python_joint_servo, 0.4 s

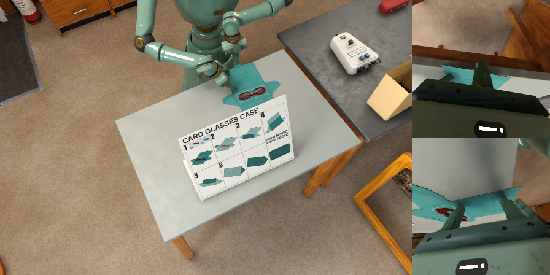R joints 30 32 -46 97 84 -76 -25, 433 -90 17, 7 58 -81, -99 13 0, 79. L joints 44 14 -88 107 50 -110 118, 343 -7 5, 37 -4 -93, 12 99 0, 0. Torso joints 325. Base. Camera 1249 -551 1201, -45 17 -88, 45 89 -6
right.servo_j([0.529, 0.560, -0.811, 1.689, 1.468, -1.318, -0.437])
right.gripper.move(0.079)
left.servo_j([0.761, 0.252, -1.541, 1.871, 0.881, -1.925, 2.061])
left.gripper.move(0.000)
torso.move(0.325)
base.move(0.000, 0.000, 0.000)

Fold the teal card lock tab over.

right.servo_j([0.529, 0.556, -0.813, 1.679, 1.464, -1.316, -0.445])
left.servo_j([0.764, 0.250, -1.530, 1.885, 0.897, -1.948, 2.067])
